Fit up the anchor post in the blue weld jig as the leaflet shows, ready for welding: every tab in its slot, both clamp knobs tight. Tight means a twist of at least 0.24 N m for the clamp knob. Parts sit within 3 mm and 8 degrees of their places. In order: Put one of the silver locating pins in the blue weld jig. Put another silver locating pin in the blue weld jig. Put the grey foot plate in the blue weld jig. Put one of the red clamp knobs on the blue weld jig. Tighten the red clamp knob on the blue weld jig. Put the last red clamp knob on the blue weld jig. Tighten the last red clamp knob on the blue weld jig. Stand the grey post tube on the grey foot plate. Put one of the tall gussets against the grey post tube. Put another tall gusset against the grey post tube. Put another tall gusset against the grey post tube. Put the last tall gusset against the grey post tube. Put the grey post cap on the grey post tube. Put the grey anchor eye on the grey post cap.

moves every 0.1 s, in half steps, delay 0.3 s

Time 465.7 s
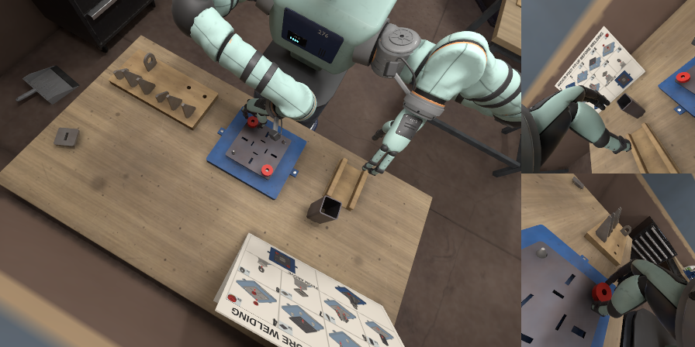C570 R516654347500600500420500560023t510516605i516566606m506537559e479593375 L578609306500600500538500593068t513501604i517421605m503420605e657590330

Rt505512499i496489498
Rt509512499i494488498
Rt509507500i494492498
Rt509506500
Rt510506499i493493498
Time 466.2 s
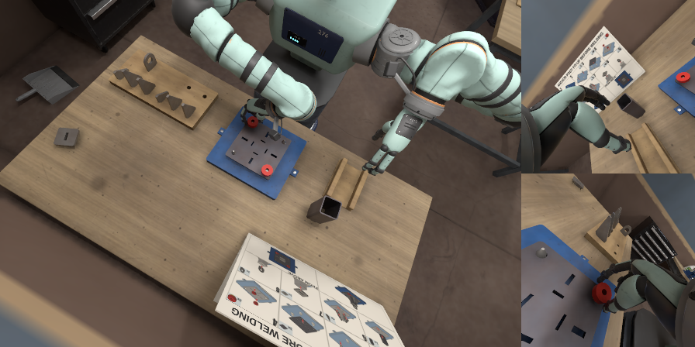C570 R516654347500600500420500560007t497527604i529555605m506537559e479593375 L578609306500600500538500593068t513501604i517421605m503420605e657590330

Rt511506499i492493498
Rt513506498i492493498
Rt513507497i492492497
Rt513509497i492491497
R500498502t512510497i493490497
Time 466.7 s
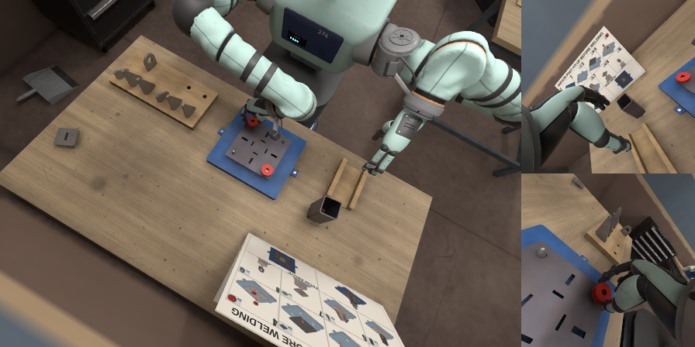C570 R516654347500600500420500560011t501524604i524558606m506537559e479593375 L578609306500600500538500593068t513501604i517421605m503420605e657590330

hold
Rt505499500i497501500
Rt503496500i498504500
Rt502496500i499504500
Rt496497500i505503500
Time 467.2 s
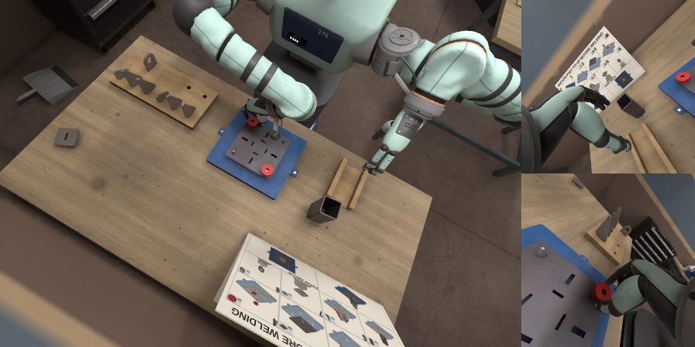C570 R516654347500600500420500560017t513520604i512561605m506537559e479593375 L578609306500600500538500593068t513501604i517421605m503420605e657590330

Rt487500500i512499500
Rt482505500i517494500
Rt484508499i515492500
Rt492510500i507491500
Rt502511500i499490499
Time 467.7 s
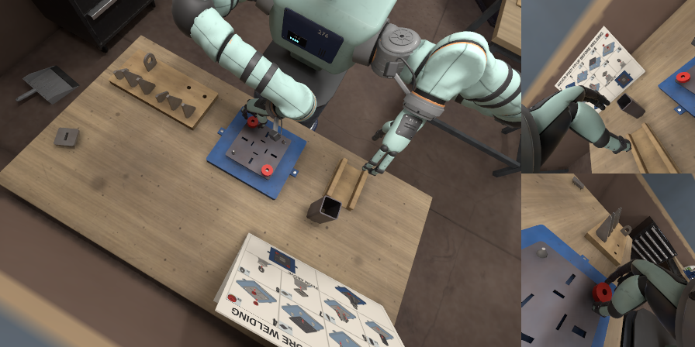C570 R516654347500600500420500560022t506516605i520565606m506537559e479593375 L578609306500600500538500593068t513501604i517421605m503420605e657590330

Rt508513500i493488498
Rt510508500
Rt509506500i494492498
Rt510505499i494493498
Rt511505499i493493498
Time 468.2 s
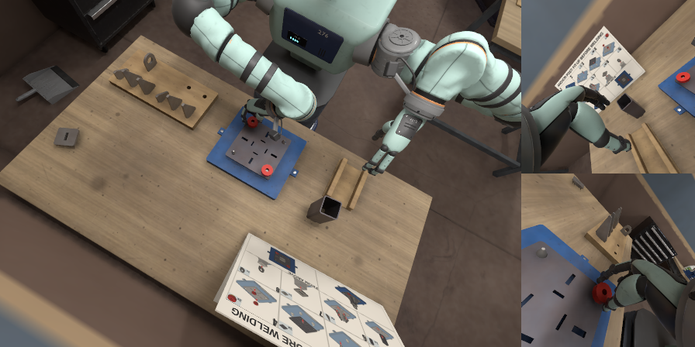C570 R516654347500600500420500560006t497527604i528555605m506537559e479593375 L578609306500600500538500593068t513501604i517421605m503420605e657590330

Rt512506498i492493497
Rt512507498i491493497
Rt512508497i491492497
Rt512510497i493490498
Rt510511497i495489498
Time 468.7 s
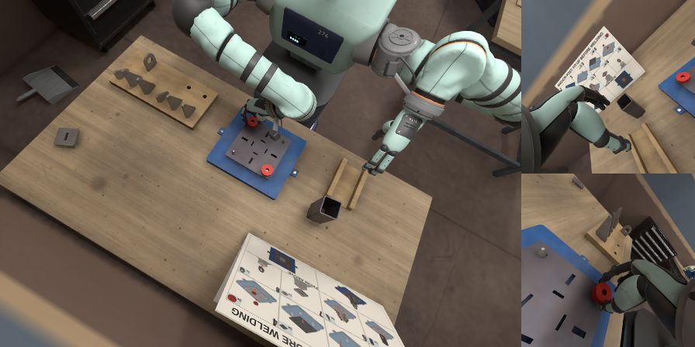C570 R516654347500600500420500560012t503523604i523559606m506537559e479593375 L578609306500600500538500593068t513501604i517421605m503420605e657590330

Rt505500500i496500500
Rt503497500i498502500
Rt502496500i499504500
Rt498496499i502503499
Rt491499499i509501499
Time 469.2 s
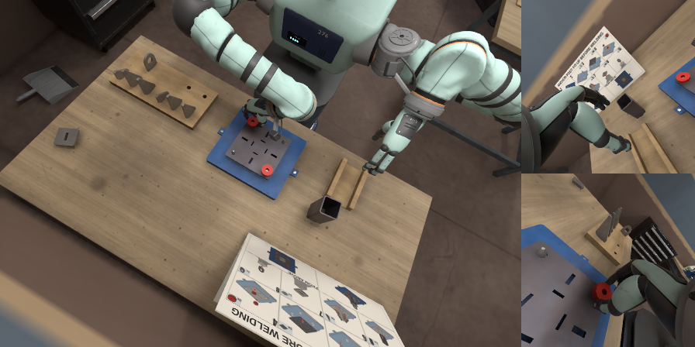C570 R516654347500600500420500560018t514520605i512563606m506537559e479593375 L578609306500600500538500593068t513501604i517421605m503420605e657590330

Rt483503500i515497500
Rt482508500i517493500
Rt488509500i510492500
Rt499511499i502490499
Rt507512499i495489498
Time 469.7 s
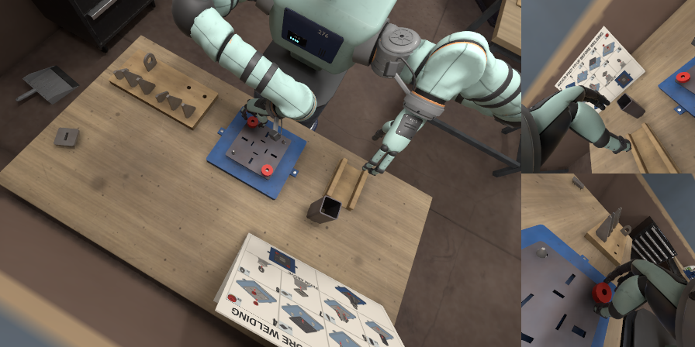C570 R516654347500600500420500560021t502517605i523564606m506537559e479593375 L578609306500600500538500593068t513501604i517421605m503420605e657590330

Rt509512499i493488498
Rt509506500i494492498
Rt509505500i494493498
Rt510505499i493493498
Rt511505499i492493498
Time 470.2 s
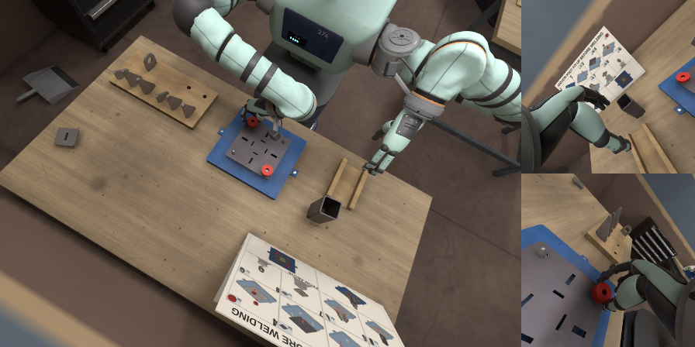C570 R516654347500600500420500560006t497528604i528555605m506537559e479593375 L578609306500600500538500593068t513501604i517421605m503420605e657590330

Rt512506498i492493498
Rt513507497i492492497
Rt513509497i493491497
R500498502t511510497i494490497
Ri496489498
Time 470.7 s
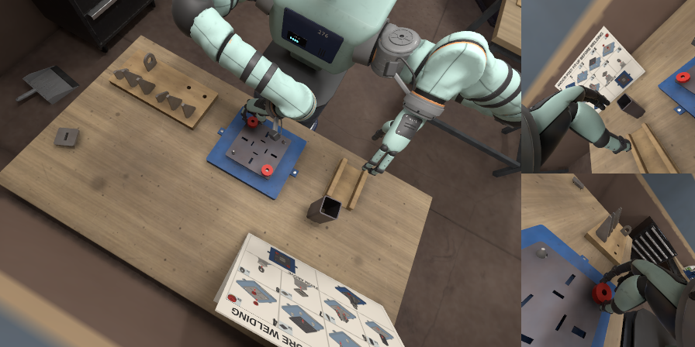C570 R516654347500600500420500560013t504522604i521559606m506537559e479593375 L578609306500600500538500593068t513501604i517421605m503420605e657590330

Rt504498500i497502500
Rt502495500i498504500
Rt500495500i500504500
Rt494497500i506502500
Rt486502500i513498500
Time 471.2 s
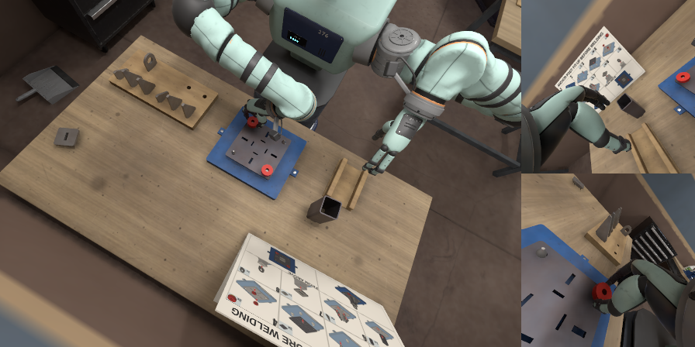C570 R516654347500600500420500560019t514519604i511563606m506537559e479593375 L578609306500600500538500593068t513501604i517421605m503420605e657590330

Rt482507500i517494500
Rt486509500i514492500
Rt495510499i506491499
Rt504511500i498489499
Rt508512499i493488498
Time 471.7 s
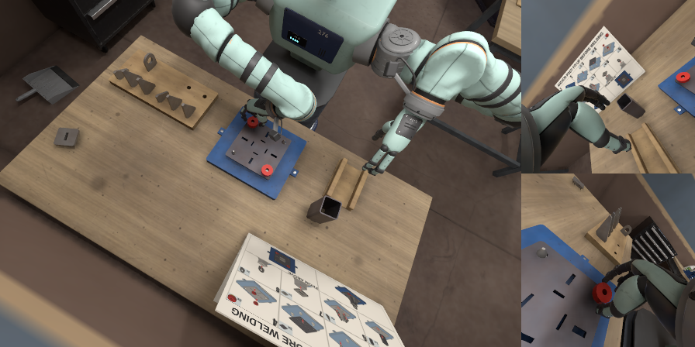C570 R516654347500600500420500560018t499519605i526562606m506537559e479593375 L578609306500600500538500593068t513501604i517421605m503420605e657590330

Rt509507500i493492498
Rt509506500
Rt510505499i494493497
R500498504t511506499i493493498
Rt512506498i492493498
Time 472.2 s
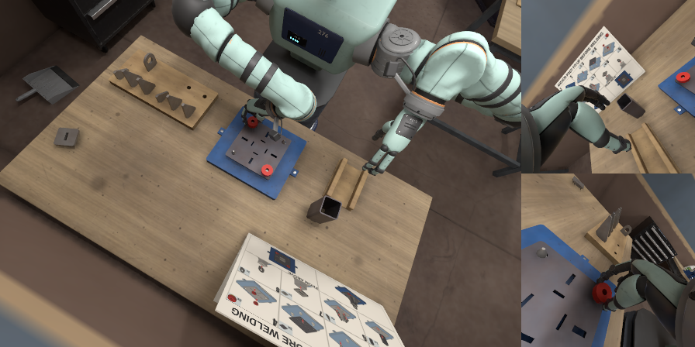C570 R516654347500600500420500560007t498527604i527555606m506537559e479593375 L578609306500600500538500593068t513501604i517421605m503420605e657590330

Rt512507498i491493498
Rt512508497i492492497
Rt511510497i493490497
Rt509511497
Rt504499500i496501500
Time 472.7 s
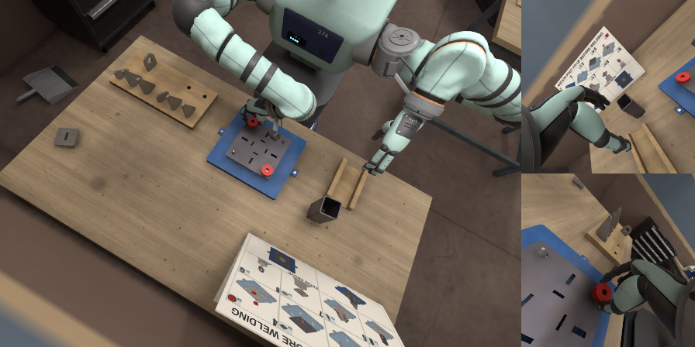C570 R516654347500600500420500560014t506522605i519560606m506537559e479593375 L578609306500600500538500593068t513501604i517421605m503420605e657590330

Rt502496499i498504500
Rt501495499i498505500
Rt497496500i503503500
Rt489500500i510500500
Rt483505500i517495500
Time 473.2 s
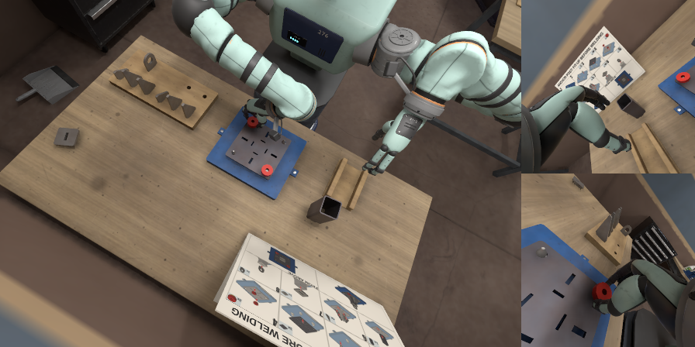C570 R516654347500600500420500560020t514519604i512564606m506537559e479593375 L578609306500600500538500593068t513501604i517421605m503420605e657590330

Rt483509500i516492500
Rt490509500i509491500
Rt500511500i500490499
Rt507512499i494488498
Rt509511499i493489497
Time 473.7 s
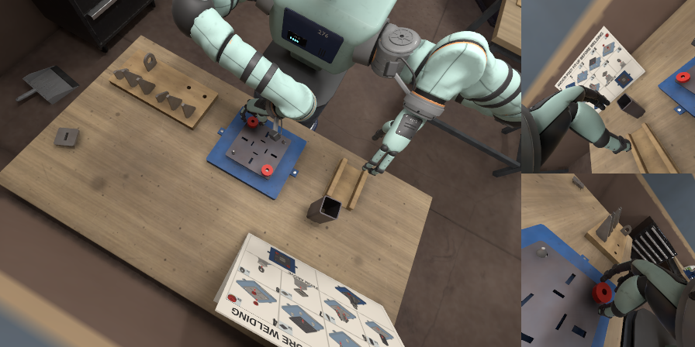C570 R516654347500600500420500560013t495522604i530559606m506537559e479593375 L578609306500600500538500593068t513501604i517421605m503420605e657590330

Rt509506500i494492498
Rt510505500i494493498
Rt511505499i493494497
Rt512506498i492493497
Rt512506498i491493498
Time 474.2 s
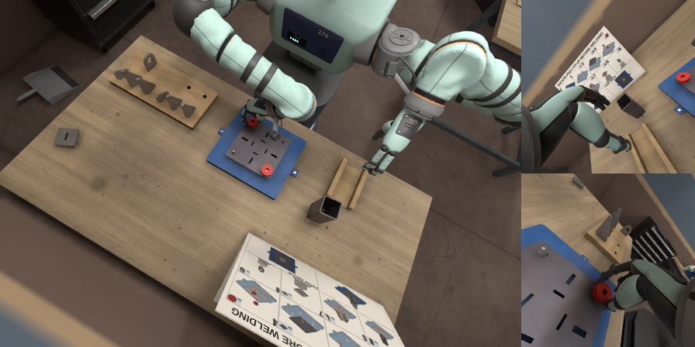C570 R516654347500600500420500560006t498527604i528555606m506537559e479593375 L578609306500600500538500593068t513501604i517421605m503420605e657590330

Rt512507498i491492498
Rt512509497i492491497
Rt510510497i494489498
Rt508511497i497489498
Rt503498500i498502500
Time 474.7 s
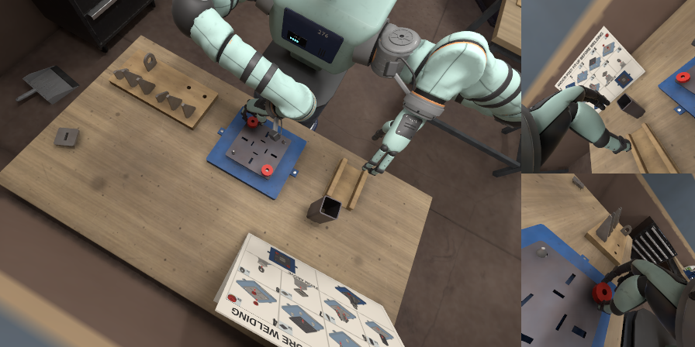C570 R516654347500600500420500560015t508521605i517561606m506537559e479593375 L578609306500600500538500593068t513501604i517421605m503420605e657590330

Rt502495500i500505500
Rt499495500i501504500
R498498502t492497500i507502500
Rt484502500i514497500
Rt482507500i517493500
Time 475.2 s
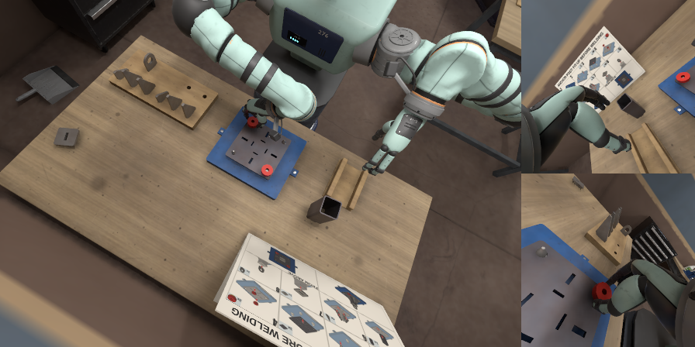C570 R516654347500600500420500560020t515518604i512565606m506537559e479593375 L578609306500600500538500593068t513501604i517421605m503420605e657590330

Rt487509499i512492499
Rt497510499i504491499
Rt505512499i496489498
Rt509512499i494488498
Rt509507500i494492498
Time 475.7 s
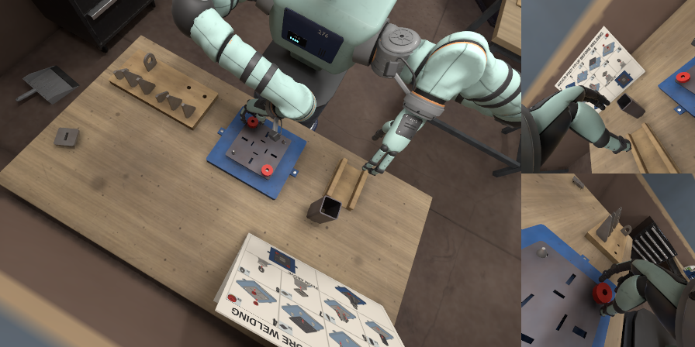C570 R516654347500600500420500560011t495524604i530557605m506537559e479593375 L578609306500600500538500593068t513501604i517421605m503420605e657590330

Rt509506500
Rt510505500i493494498
Rt511506499i492494498
Rt512506498i491494498
Rt513507497i492493497
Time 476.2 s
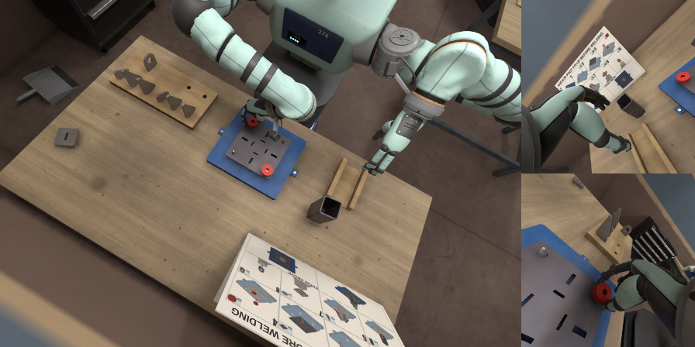C570 R516654347500600500420500560007t499526604i527555605m506537559e479593375 L578609306500600500538500593068t513501604i517421605m503420605e657590330

R500498504t512509497i492491497
Rt511510497i494490498
Rt509511497
Rt504499499i497501500
Rt502496500i498504500
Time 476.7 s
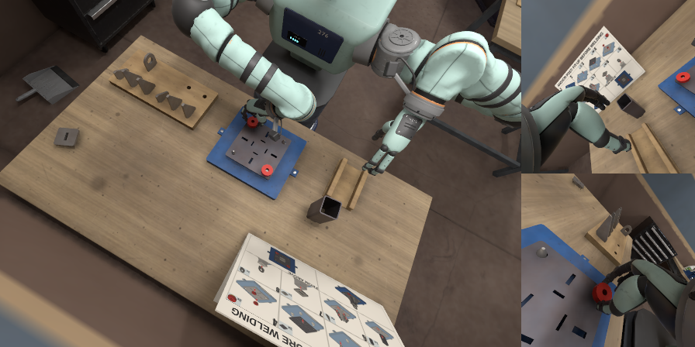C570 R516654347500600500420500560016t510521604i516561605m506537559e479593375 L578609306500600500538500593068t513501604i517421605m503420605e657590330

Rt500495500i499505500
Rt495497500i504503500
Rt487500500i512499500
Rt482506500i517494500
Rt484508500i515492500
